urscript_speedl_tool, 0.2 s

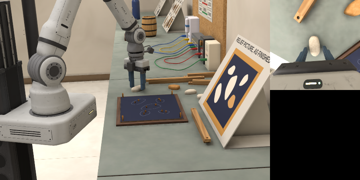R -13 512 1717, 0 100 0, 73 0 -68, 54. Camera 533, -1 30 96, 100 5 0

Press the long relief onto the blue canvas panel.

speedl(in_tool([0.000, 0.000, 0.022, 0.00, 0.00, 0.00]), a=5)
rq_move(130)
